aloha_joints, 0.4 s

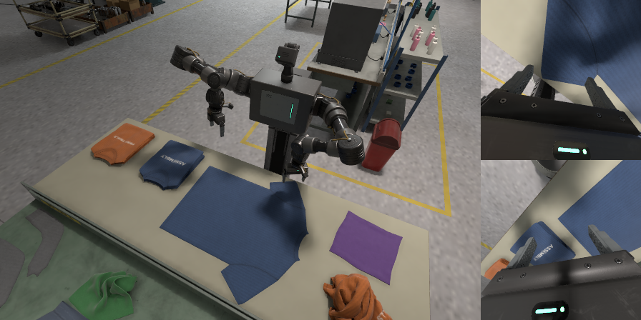R joints 135 43 -111 140 -72 28 -145, 364 -268 1119, 0 0 -100, 49 87 0, 101. L joints 101 28 -118 140 -68 -10 48, 350 208 922, 0 0 -100, 51 -86 0, 101. Torso joints 760. Base. Camera 1304 328 2016, -63 -30 -72, -44 90 2
[1.764, 0.489, -2.051, 2.444, -1.186, -0.180, 0.845, 0.92, 2.349, 0.746, -1.942, 2.450, -1.254, 0.493, -2.526, 0.92, 0.760, 0.000, 0.000, 0.000]

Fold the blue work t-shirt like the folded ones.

[1.746, 0.475, -2.058, 2.457, -1.187, -0.206, 0.870, 0.87, 2.316, 0.731, -2.030, 2.441, -1.197, 0.391, -2.236, 0.87, 0.759, 0.000, 0.000, 0.000]
